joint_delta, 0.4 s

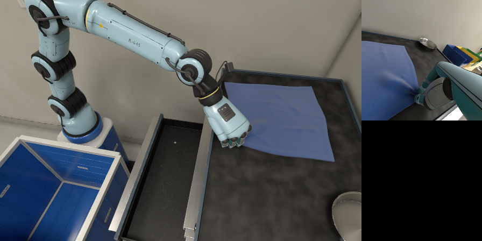R joints 103 17 7 83 -17 36 44, 74 -753 980, 14 -15 -98, -68 -74 2, 0, tips 19 42 149, 20 62 150, 7 52 76, -12 49 68, -26 48 61. Camera -335 -696 1529, 62 17 -76, 22 -98 -4

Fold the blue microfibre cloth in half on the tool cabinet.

R448511471454467599433501t500512496i502487495m500502499r500502499l500501499
